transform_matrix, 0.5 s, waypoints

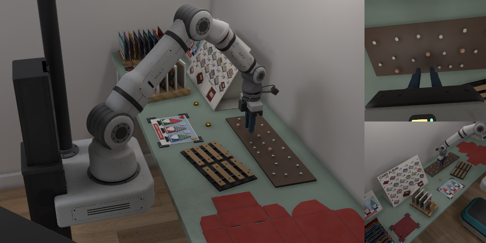R 611 223 59, 0 1 -100, 0 -100 -1, 23. Base. Camera -108 -1360 1035, 24 84 -48, 96 -28 0
matrix: 1.000 -0.003 0.004 0.611 -0.003 -1.000 0.008 0.223 0.004 -0.008 -1.000 0.059; gripper: 0.023
base: 0.000 0.000 0.000

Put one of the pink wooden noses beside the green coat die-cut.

matrix: 1.000 0.004 0.009 0.649 0.004 -1.000 0.005 0.212 0.009 -0.005 -1.000 0.052
base: 0.001 0.000 0.000
